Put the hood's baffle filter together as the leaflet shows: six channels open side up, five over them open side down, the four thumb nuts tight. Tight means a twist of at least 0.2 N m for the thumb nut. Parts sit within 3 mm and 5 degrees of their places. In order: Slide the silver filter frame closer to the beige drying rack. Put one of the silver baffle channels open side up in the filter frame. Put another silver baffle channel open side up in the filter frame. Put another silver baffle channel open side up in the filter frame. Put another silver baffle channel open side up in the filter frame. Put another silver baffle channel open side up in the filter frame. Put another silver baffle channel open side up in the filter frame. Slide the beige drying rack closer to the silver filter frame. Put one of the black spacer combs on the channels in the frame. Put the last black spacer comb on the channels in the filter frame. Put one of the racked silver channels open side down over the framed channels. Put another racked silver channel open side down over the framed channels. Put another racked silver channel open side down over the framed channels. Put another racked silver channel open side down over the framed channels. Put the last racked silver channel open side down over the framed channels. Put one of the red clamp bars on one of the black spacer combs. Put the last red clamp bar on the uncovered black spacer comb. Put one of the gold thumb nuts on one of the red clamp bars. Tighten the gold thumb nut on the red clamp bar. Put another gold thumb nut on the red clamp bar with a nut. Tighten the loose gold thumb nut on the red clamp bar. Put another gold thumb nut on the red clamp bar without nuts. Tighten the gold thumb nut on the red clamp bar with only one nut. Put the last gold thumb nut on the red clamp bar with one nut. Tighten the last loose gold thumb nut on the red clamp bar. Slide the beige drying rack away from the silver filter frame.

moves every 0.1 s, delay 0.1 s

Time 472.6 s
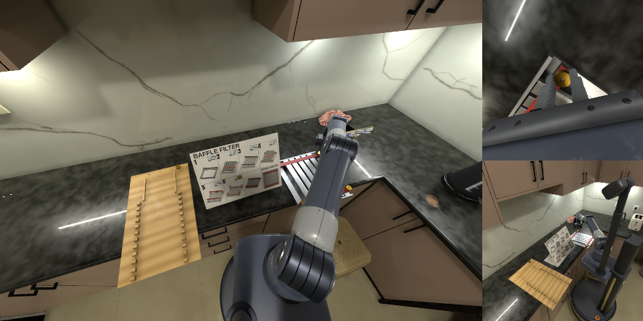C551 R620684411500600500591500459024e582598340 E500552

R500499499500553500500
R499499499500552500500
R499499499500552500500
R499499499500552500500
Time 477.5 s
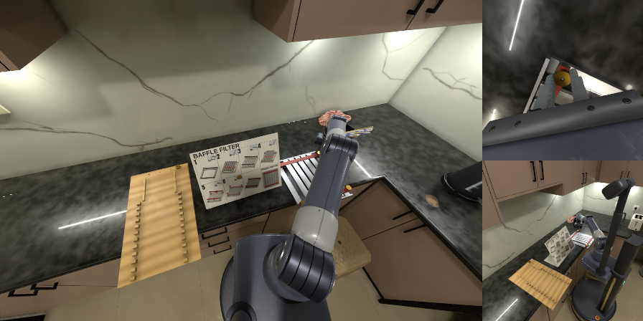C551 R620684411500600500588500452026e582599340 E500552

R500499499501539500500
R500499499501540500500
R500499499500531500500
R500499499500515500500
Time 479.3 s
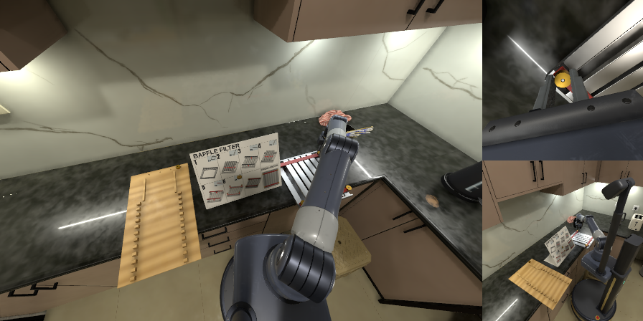C551 R620684411500600500484500401025e582598340 E500552

R499500499500501500500
hold
hold
R499500499500519500500
R500500499500539500500
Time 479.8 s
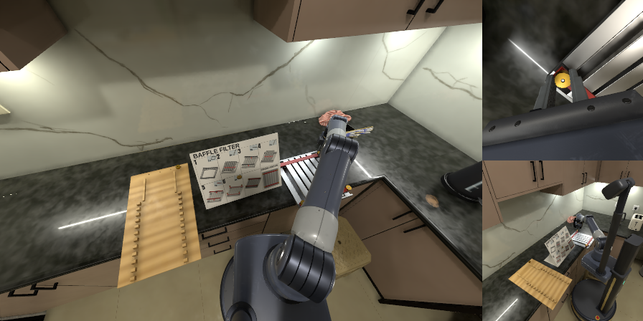C551 R620684411500600500481500402025e582599340 E500552

R500500499500548500500
R500500499500545500500
R500500499501529500500
R500500500501511500500
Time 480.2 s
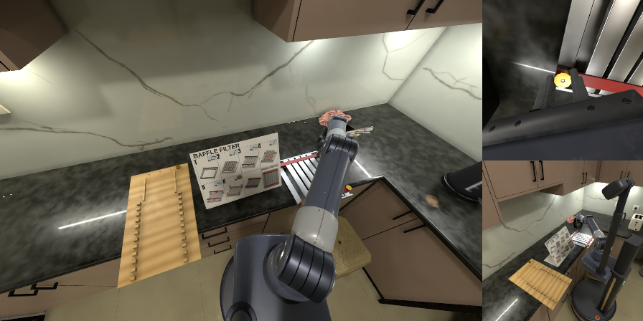C551 R620684411500600500428500430027e582599340 E500552

hold
hold
R500499500500500500515
R500499500500500500510
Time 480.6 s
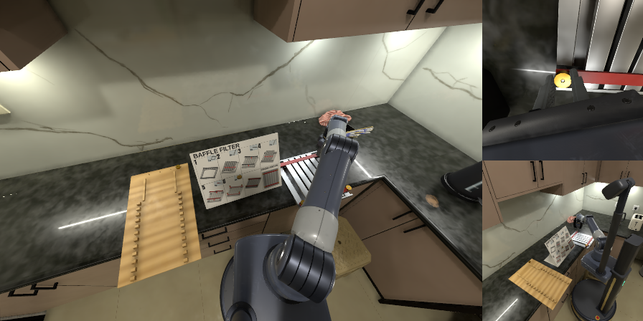C551 R620684411500600500422500437026e582599340 E500552

hold
hold
R500498498
R500491498
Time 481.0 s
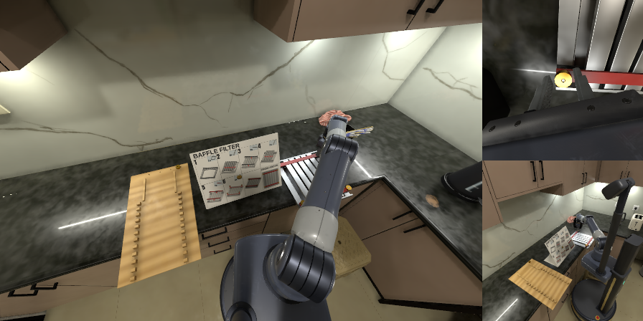C551 R620684411500600500422500437036e582599340 E500552

R500484499
R500483499
R499486499
R499491499
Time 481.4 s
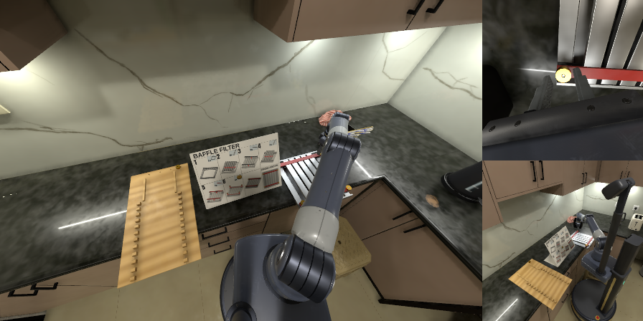C551 R620680411500600500422500437036e582596340 E500552

hold
hold
hold
hold
R500499499500479500500
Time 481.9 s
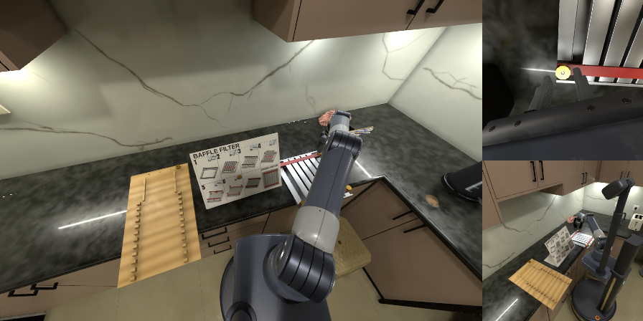C551 R620677411500600500422500437036e582594339 E500552

R500500499500458500500
R499500499500450499500
R499500499500453499500
R499505499500471500500
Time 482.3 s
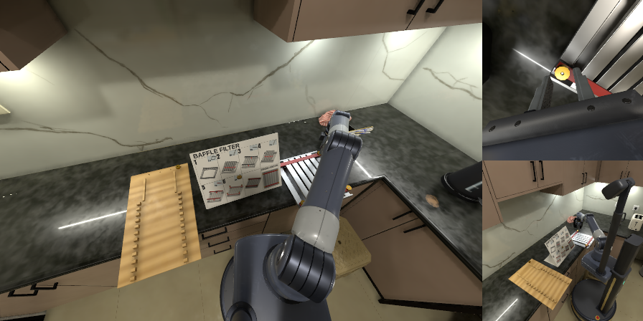C551 R620678411500600500462500408036e582594339 E500552

R500511499
R500514499
R500513500501500500500
R500509500
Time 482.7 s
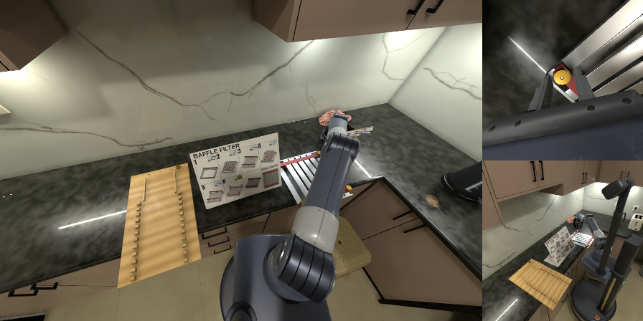C551 R620683411500600500487500401036e582597340 E500552

R500502499500500500500
hold
R500499499500500500464
hold
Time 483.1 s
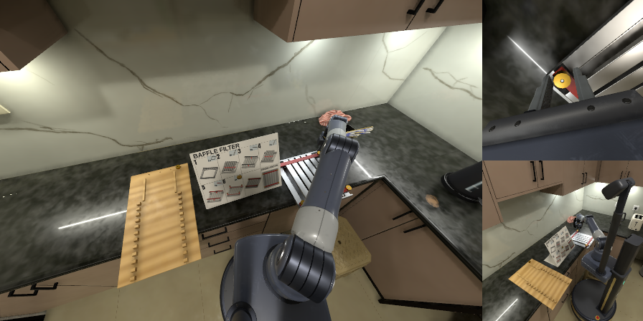C551 R620684411500600500487500401036e582598340 E500552

hold
hold
R499499499500503500500
R499498499500519500500
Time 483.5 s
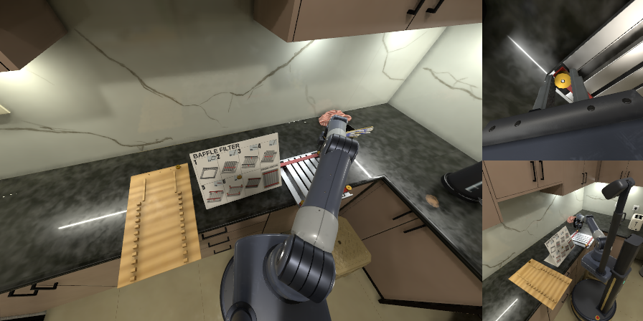C551 R620684411500600500487500401026e582599340 E500552

R499498499500534500500
R500498499500526500500
R500498499500510500500
hold
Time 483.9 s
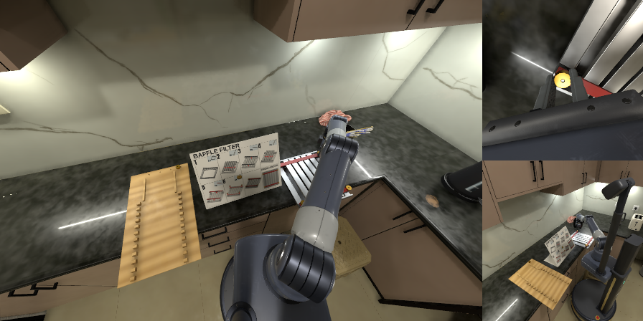C551 R620684411500600500454500411025e582599340 E500552

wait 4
R499498499
hold
hold
R499498499500514500500
R499498499500525500500
R500498499500520500500
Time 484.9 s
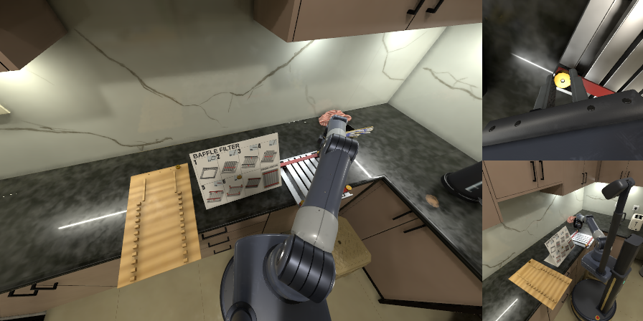C551 R620684411500600500452500412025e582599340 E500552

hold
hold
hold
R500498499501501500514
